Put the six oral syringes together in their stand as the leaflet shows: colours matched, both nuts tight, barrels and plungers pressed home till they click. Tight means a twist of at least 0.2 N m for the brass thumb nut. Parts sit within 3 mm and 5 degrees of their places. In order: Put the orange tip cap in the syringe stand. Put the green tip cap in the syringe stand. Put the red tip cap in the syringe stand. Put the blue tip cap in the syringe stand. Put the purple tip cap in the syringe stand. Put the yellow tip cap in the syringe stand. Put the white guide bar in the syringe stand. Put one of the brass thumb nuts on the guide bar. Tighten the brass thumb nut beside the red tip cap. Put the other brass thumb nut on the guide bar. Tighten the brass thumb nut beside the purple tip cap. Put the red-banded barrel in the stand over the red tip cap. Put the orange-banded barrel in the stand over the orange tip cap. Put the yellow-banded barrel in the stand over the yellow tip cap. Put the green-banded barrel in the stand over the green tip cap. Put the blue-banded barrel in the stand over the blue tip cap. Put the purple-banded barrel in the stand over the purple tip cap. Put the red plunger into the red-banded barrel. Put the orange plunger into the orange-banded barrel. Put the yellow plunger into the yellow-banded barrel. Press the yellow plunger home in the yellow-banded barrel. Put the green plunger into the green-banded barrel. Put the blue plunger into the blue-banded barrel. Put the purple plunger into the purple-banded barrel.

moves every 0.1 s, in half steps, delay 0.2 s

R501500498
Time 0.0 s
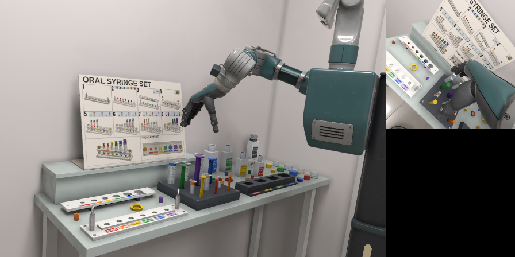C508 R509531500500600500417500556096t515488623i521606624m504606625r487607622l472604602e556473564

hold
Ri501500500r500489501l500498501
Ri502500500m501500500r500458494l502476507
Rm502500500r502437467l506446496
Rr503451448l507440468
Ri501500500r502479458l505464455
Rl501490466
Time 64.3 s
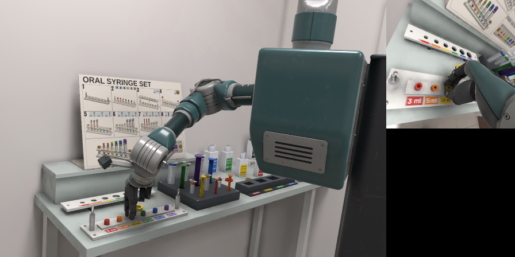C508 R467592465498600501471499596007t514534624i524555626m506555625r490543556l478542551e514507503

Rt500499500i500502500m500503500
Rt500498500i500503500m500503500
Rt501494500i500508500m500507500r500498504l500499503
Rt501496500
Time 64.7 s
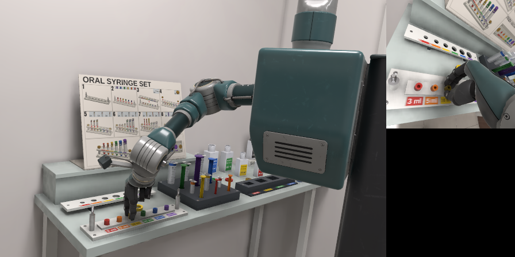C508 R467592465498600501471499596011t513532624i524557626m506558625r490543556l478542551e514507503

Rt501498500m500505500r500498507l501498506
Rr500500504l501499503
R501490498r500500504l500500503
R500472500502498501500l500500502
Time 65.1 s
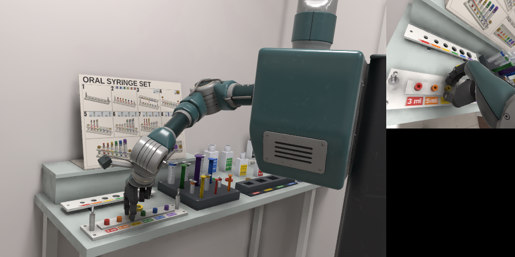C508 R467591465498600501471499596021t514529624i524564626m506565625r490541563l478540556e514507503

R490464515502490501500m501500500r500500502
R472470539500478500500
R459480562499470497500r500499501l501500501
R453482573499466497500r500499501
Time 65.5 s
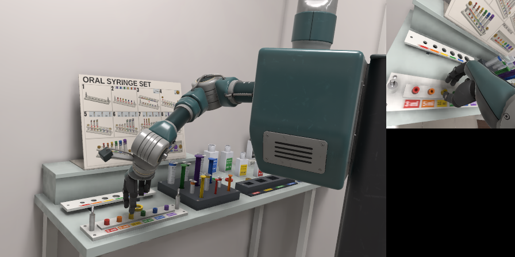C508 R464586469498600501463498593021t515529624i524564626m506565625r490541565l478540558e517502507

R453482570500464500500
R455484566500466500500l500499501
R462488557500470500500
R472494542500478500500
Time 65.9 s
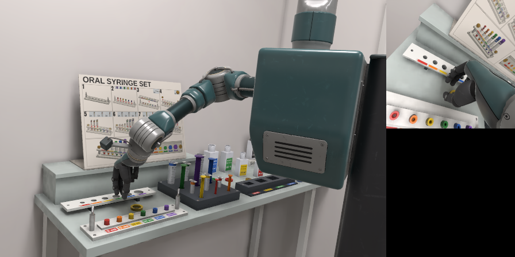C508 R453583485500600500439500579021t515529624i524564626m507565625r490540566l479539559e525496513

R483500523502488501500
hold
hold
R502498496499500502500
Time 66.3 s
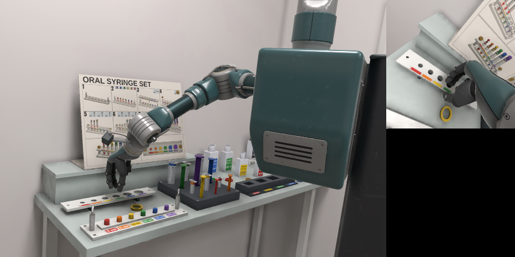C508 R450583490500600500433500574021t515529624i524564626m507565625r490540566l479539560e527495515

hold
hold
Rt501499500i500502500
Rt500490502i499512503m499493496
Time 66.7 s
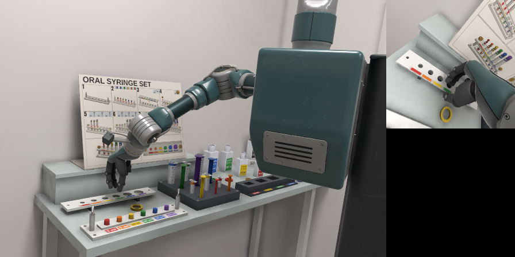C508 R450582490499600500433500574021t515529624i524564626m507565625r490540566l479539560e528495515

Rt500476502i496526502m498480476
Rt500469500i493533498m499479459
Rt501470497i494527496m500489462
Ri496515496m501499477
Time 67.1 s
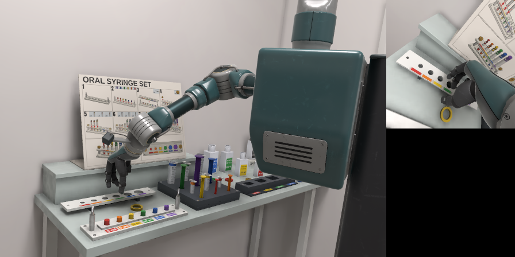C508 R450582490499600500433500574053t515501626i519596627m505543591r490540566l479539560e528495515

Ri497506498m501499492
Rt500497499m501500495
hold
Rm500501498
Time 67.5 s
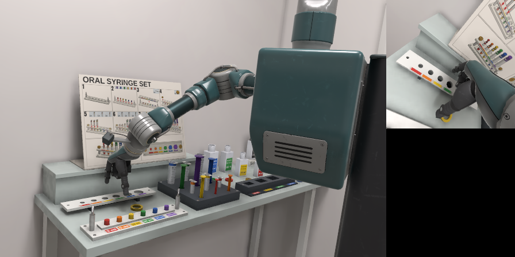C508 R450582490499600500433500574071t516488623i515606623m506542576r490540566l479539560e528495515

Rt499503501i500496502
R496506503t499511502i500489502
R490514510t500516501i500489501
R482524520501500498500i500491500
R478528524t500508500i500495499
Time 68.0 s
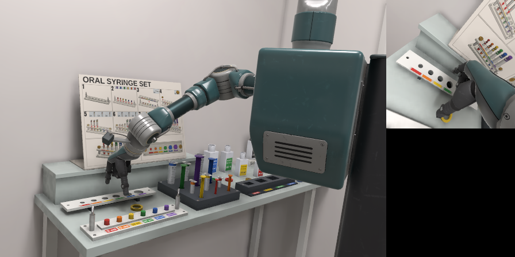C508 R450583491499600500433500574060t515495625i515597626m506543574r490540566l479539560e527496515

R480530521t500503500
R489528512t500502500i500497500
R494524506t500505500
R497524501t501515499i501487500m500500497r500500498l500501498
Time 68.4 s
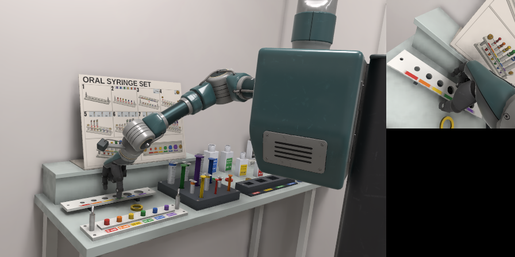C508 R445590496501600500433500574046t515506625i515590626m506543574r490540566l479539560e525500514

R497516501t500501500i500499500m500501500r500500501l501500500
Rt500495500m500500501r500500501
R501502498t499491500l500500501
Rt500499500
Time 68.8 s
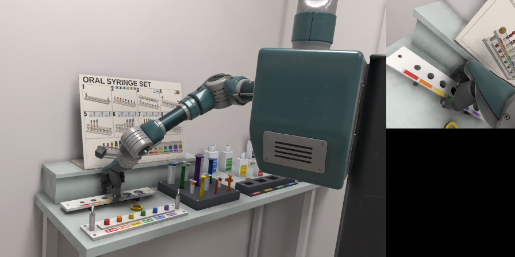C508 R445594496500600500433500574040t515510625i515586626m506544574r490540566l479539559e525502513

Rt500506500i500495500
Rt500510500i500490500
Rt500504500i500490500
Rt500503500i500496500
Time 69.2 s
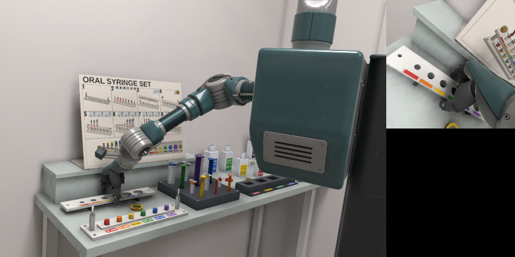C508 R445594496500600500433500574035t515513625i515582626m506543574r490540566l478539560e525503513

Rt501506499i501494499m500500499r500500499
Rt501520497i502482497m500500497r500500497l501500498
Rt502532492i503470492
Rt502532492i503468491m500500497r500500497l501500497
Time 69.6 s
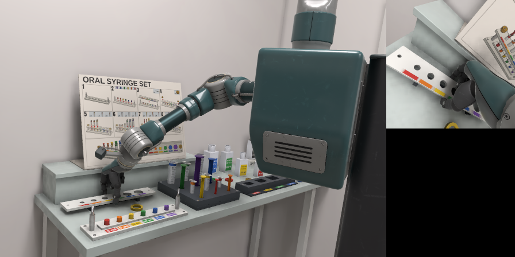C508 R445594496500600500433500574031t515515624i515579625m506543572r490540564l479539558e525503513

Rm500500497r500500497
Rt502527494i504472493m500500497r500500497l501500498
Rt501522496i504477496m500500497r500500497l500500498
Rt500517497i503482497m500500497r500500497l500500498
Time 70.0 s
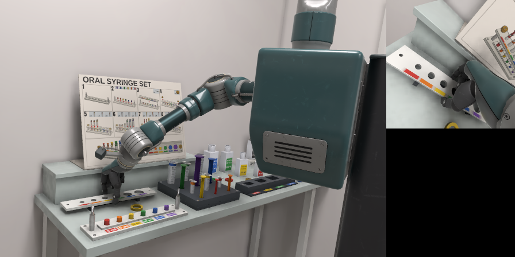C508 R445594496500600500433500574031t515516624i514578625m506544569r490540561l479539556e525503513

R502488496t500513498i502486498m500500497l500500498
R502476496t500510499i501488499m500500497r500501498l500501498
R509460487t500510499i501489499m500500497r500501498l500501498
R522448473t501513498i502487498m500501498
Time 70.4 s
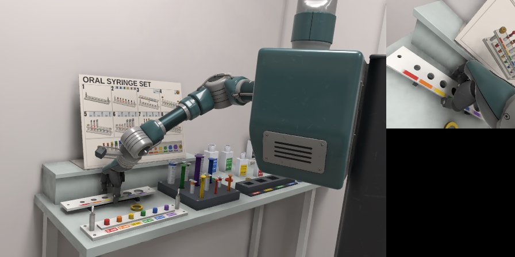C508 R445591496500600500433500574032t515514624i515578626m506544565r490540558l479540553e525501514

R535436457t501515498i502486498r499501499l500501499
R546432445t501516498i501485498m500501499l500501499
R556440435t501518497i501483497r500501499e510458503
R564456425t501519497i501482497r500502499l500501499
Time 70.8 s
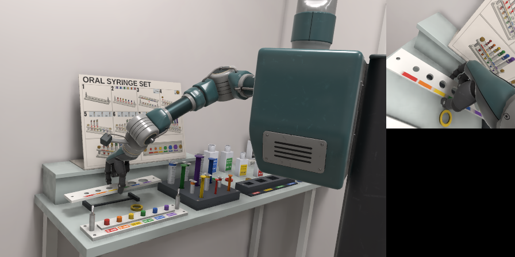C508 R453578487500600500433500574032t515515624i515578626m506545563r490541557l478541551e528494516

R566472422499500497500
R567486423t502517497i502483497
R556496435
R540502451
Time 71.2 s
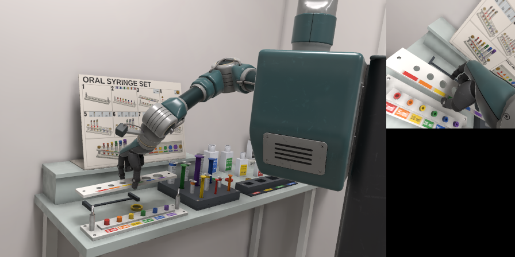C508 R465573474500600500433500574032t515515624i515578625m506545563r490543556l478542551e528489515

R523502471t501516498i501484498
R509500487
hold
hold
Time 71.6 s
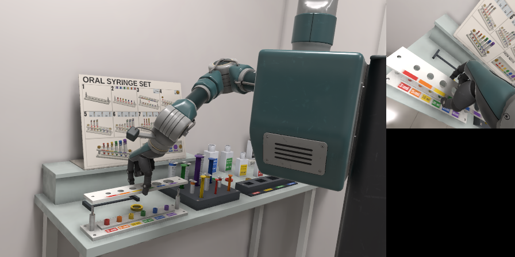C508 R471573468500600500433500574032t515515624i515578626m506545563r490543556l478542551e526490514

R502500496t501515498i502485498
R502504496499498502500
R501508498t501514498i502486498
R500510500500498504500t500514498
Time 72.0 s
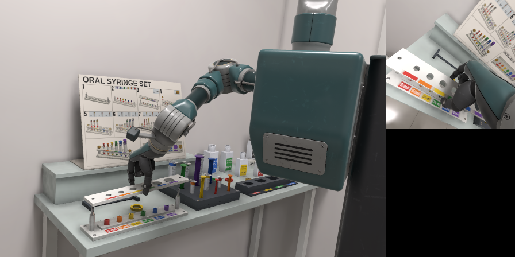C508 R471574467500600499432500574032t515515624i515578626m506545563r490543556l478542551e526491514

R501510498
R503510499t500515498i501485498
R501510498
R501512498
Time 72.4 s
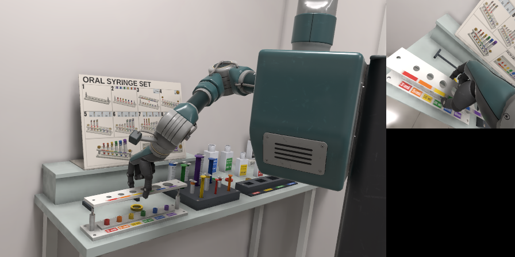C508 R471576468498600499432499573032t515515624i515578626m506545563r490543556l478542551e527492515

R500512496499500502500
R502510496
R502510496t502514498
R501514498
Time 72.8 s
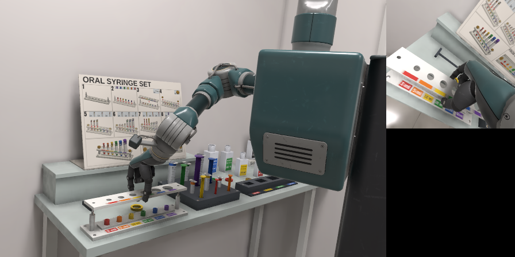C508 R471578468497600499432499573032t514515624i515578626m506545563r490543556l478542551e527494515

R501498498
hold
hold
hold
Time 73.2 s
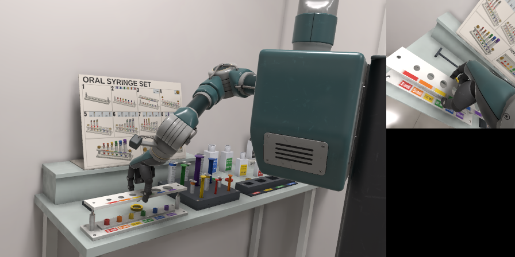C508 R471578468497600499432499573032t515515624i515578626m506545563r490543556l478542551e527494515

hold
hold
R502488496t501516498i501484497
R502480496t501517498
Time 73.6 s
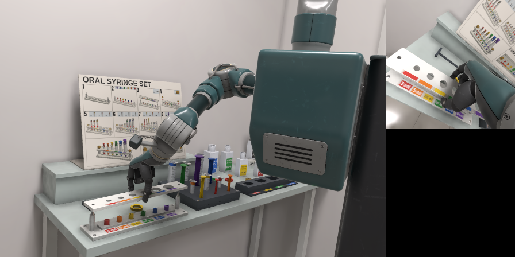C508 R471578468497600499432499573032t515515624i515578626m506545563r490543556l478542551e527494515

R501476498i502484497
R501480498503502499500t501516498i502485498
R499486497
R500494496
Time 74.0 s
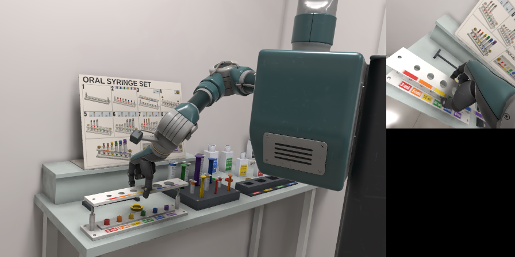C508 R471574468497600499433499574032t515514624i515578625m506545563r490543556l478542551e527491515

hold
hold
hold
R501500498
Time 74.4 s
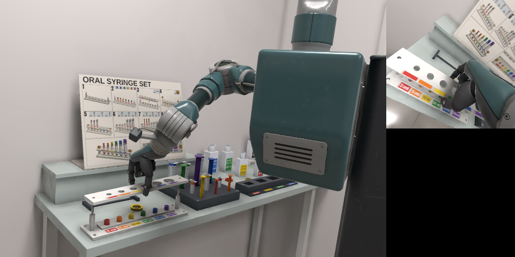C508 R471574468498600500433498574032t515514624i515578626m506545563r490543556l478542551e527491515

R501504498499500502500
R501508498496500503500
R501510498495500504500
R501510498495500504500
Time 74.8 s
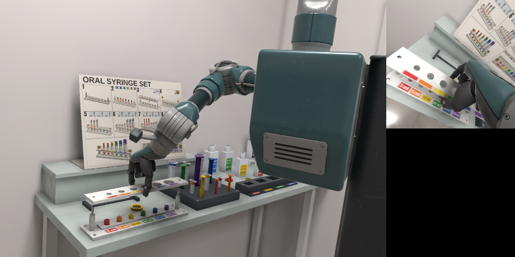C508 R471575468496600498433499574032t515514624i515578626m506545563r490543556l478542551e528492515

R501510498
R499510497
R499510497
R502510496
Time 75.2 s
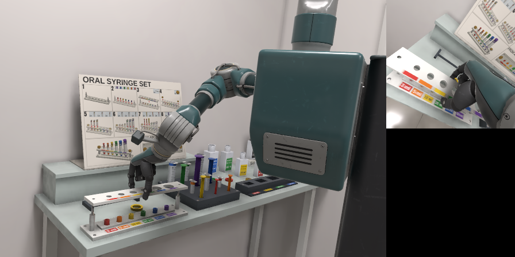C508 R471577468495600496433499574032t515514624i515578626m506545563r490543556l478542551e529494516

R501510498
R501510498
R499510497
R500512496
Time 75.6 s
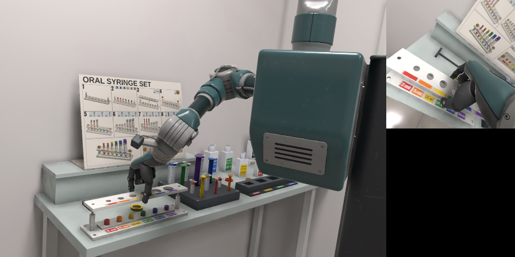C508 R471580468495600496433499574032t515514624i515578626m506545563r490543556l478542551e528496516

R502512496
R501498498
hold
hold
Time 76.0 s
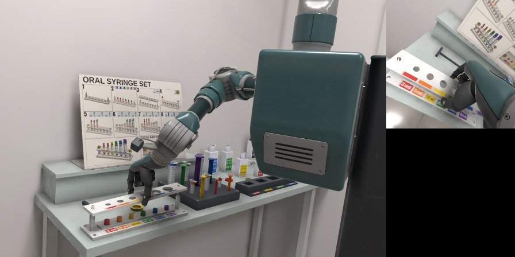C508 R471581468495600496433499574032t515515624i515578626m506545563r490543556l478542551e528496516

R502500496
hold
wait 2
R502500496
R503500495502500501500
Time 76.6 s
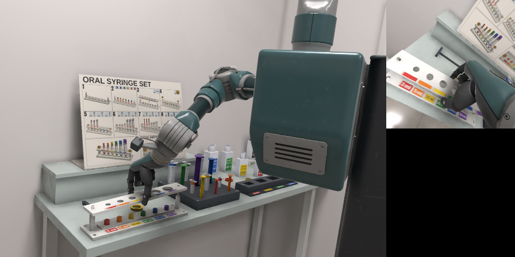C508 R471581468495600496433499574032t515514624i515578626m506545563r490543556l478542551e528496516

hold
hold
hold
R503500499
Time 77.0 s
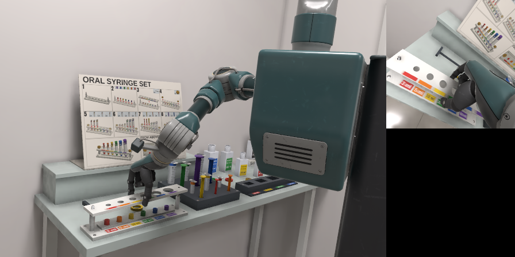C508 R471581468495600497433499574032t515514624i515578626m506545563r490543556l478542551e528497515

R502500501
R499500502
hold
R498500499
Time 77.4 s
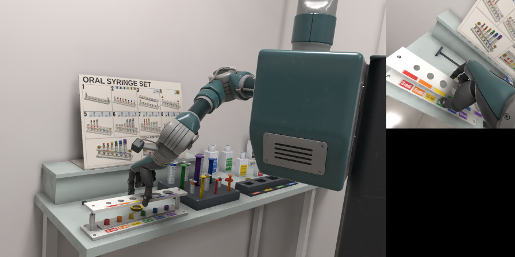C508 R471581468495600497433499574032t516514624i515578626m506545563r490543556l478542551e528497516

R497500496
Rt499516498
R498500495
R500504496
R502506496t500515498i502487498
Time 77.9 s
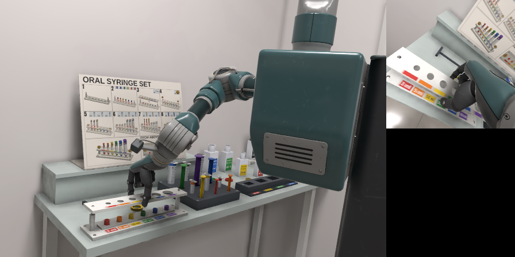C508 R471581468495600497433499574033t515514624i515577626m506545563r490543556l478542551e528497515

R502508496
R502506496
R502506496t500516498
R502508496i501486498
